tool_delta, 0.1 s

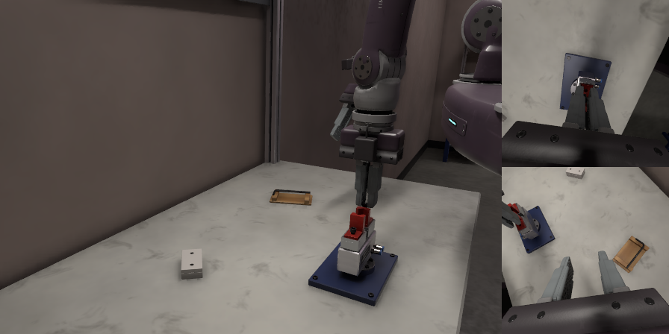R 213 191 873, -49 79 -37, -62 -1 79, 41. L 203 252 645, 0 100 -1, 85 -1 -52, 9. Base. Camera 378, 0 29 96, 100 0 0

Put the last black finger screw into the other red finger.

R500500500 L500500500500500500491 B500500500
